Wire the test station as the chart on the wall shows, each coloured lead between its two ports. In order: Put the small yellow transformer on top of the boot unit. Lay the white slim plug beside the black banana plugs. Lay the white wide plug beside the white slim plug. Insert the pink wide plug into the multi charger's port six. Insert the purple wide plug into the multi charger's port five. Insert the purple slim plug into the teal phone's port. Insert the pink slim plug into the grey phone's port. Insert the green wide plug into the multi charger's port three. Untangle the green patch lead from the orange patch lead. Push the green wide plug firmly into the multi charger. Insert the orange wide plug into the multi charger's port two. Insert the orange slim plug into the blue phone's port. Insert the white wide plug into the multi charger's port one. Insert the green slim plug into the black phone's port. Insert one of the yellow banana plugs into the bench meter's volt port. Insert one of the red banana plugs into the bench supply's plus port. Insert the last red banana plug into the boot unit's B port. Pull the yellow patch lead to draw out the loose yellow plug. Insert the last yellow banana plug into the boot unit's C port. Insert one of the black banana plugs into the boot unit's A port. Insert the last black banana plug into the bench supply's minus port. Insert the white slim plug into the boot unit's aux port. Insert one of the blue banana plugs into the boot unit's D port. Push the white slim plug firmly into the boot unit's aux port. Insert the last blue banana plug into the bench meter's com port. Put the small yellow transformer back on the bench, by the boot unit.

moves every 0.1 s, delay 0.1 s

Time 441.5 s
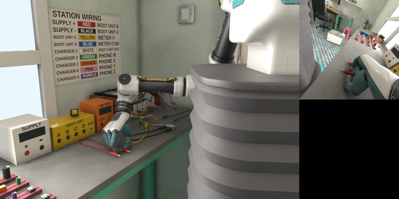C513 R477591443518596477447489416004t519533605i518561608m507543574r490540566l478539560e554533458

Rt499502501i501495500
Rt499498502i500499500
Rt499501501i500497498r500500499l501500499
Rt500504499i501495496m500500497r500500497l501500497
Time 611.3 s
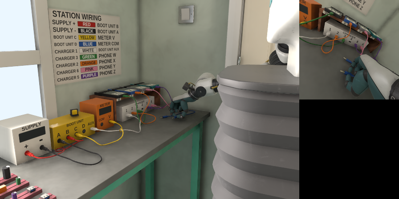C513 R530587527480598496435490575000t518534607i519555608m506544565r490541558l478541552e614519460

R499498499
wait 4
R500498499
hold
hold
R500497492500498500500
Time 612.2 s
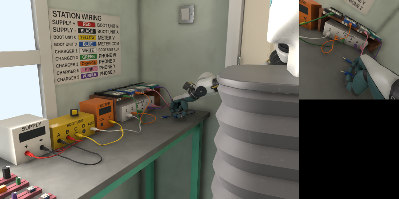C513 R530587527480598496435490575000t518534607i519555608m507544564r490542558l478541552e614519460

R501495484500496500500
R503494471500493500500
R505494461500491500500
R506495453500490500500
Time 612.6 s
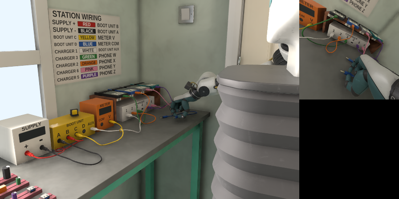C513 R531586522480598495431490572000t518534607i519555608m507544564r490542558l478541552e618517460

R507495452500490500500t500506498i501494497r500501499
R508496451500490500500t500507497i501493496m500501499l500501499
R510496452500490500500
R512497452499490500500t501508496i502492495
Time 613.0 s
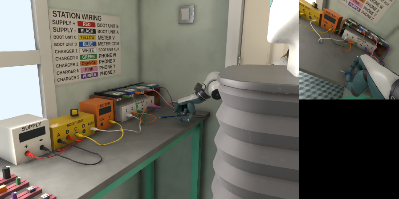C513 R534585504481598494422489562000t517535607i519555609m507544564r490543557l478541552e629513456

R514496452499490500500t501509496i502491495m500500499r500500499
R514497452499491500500t501509495i502490494
R514498451500491500500
R515498451500492500500
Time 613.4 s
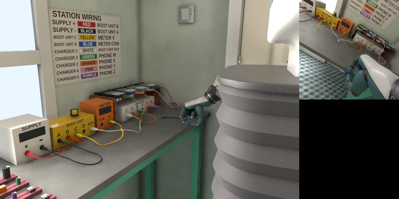C513 R540584486482598491415489552000t518535606i519555608m507545563r490543556l478542551e639508452

R515497451499492500500
R515496451499492500500
R514497452499492500500
R514498453500493500500
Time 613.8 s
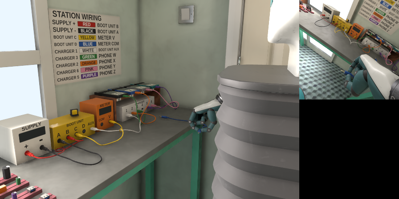C513 R547583467483598489410489542000t518535606i519555608m507545563r490543556l478542551e647506443

R514499454500493500500
R512500458499493500500
R510500463499494500500
R506500473499496500500
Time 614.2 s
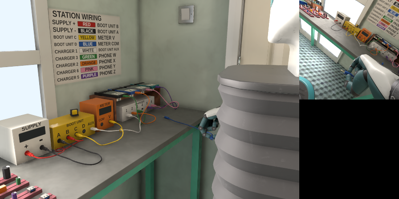C513 R553583449484598488407489534000t518535606i519555608m507545563r490543556l478542551e653507427

R503500483500497499500
R500499496500499499500t501508496i502492495
R499497507500502499500t500505498i501494497
R497493518499505500500t500504498i501495497
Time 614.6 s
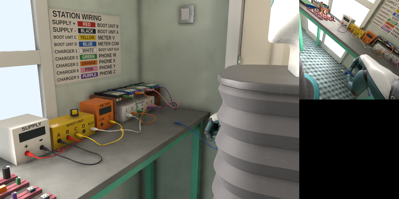C513 R555583442485598487405489530000t518535606i519555608m507545563r490543556l478542551e655507419

R496490524499508500500i500495497m500500501
R495488528500509500500r500500501l501500501
R495488528500509500500t500505498i501494497
R495489527501509500500t500506497i501493496
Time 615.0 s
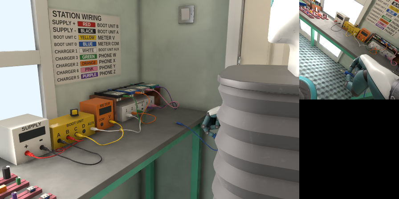C513 R554580451484598488408490538000t518535606i519555609m507545563r490543556l478542551e655503431

R495490524500508500500t501507497r499500499l500500499
R496492521500507500500t501508496i502492495m500500499
R496494517500506500500t501507497r500501499
R496496512500505500500t500504498i501495497
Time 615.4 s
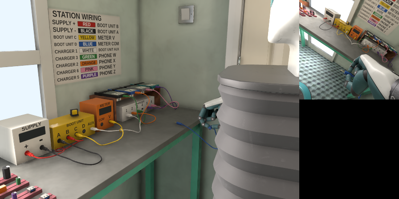C513 R553576461483598489413490547000t518535606i519555609m507545563r490543556l478542551e652494448

R497497507m500500501l500500501
Rr500500501
hold
hold
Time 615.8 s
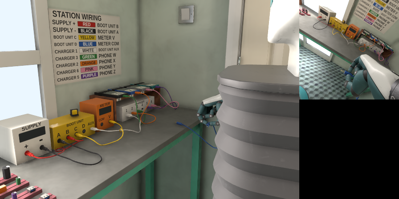C513 R552575464482598490415490551000t518534606i519555608m507545563r490543556l478542551e649489456

hold
hold
hold
R496497503501505500500
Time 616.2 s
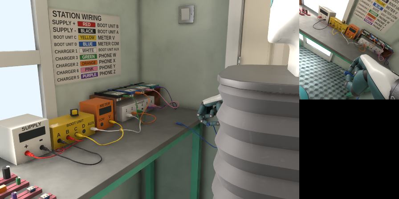C513 R552575464482598490415490551000t518534606i519554608m507545564r490543557l478542552e650489456

R495495507501510500500
R492490512500518500500
R490487516500525500500
R489485519500530500500t500505498r500499500
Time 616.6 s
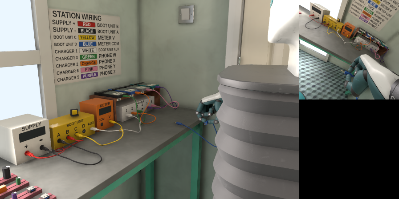C513 R551573467481598493422489561000t518534606i519555608m507545564r490543557l478542552e650492453

R489485519501531500500t500506498i501494497
R490484520500532500500t500507497i501493496r500500499
R491484520500532499500t501508496i502492495m500500499l501500499
R491484521500532499500
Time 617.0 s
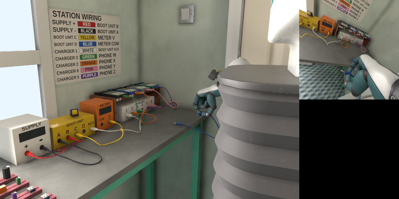C513 R547568475479598501453489587000t518535606i519555609m507545564r490542557l478542552e647509440

R491484521501532499500t501509496i502491494
R490484519501530500500
R491486516500527500500
R493490512500520499500
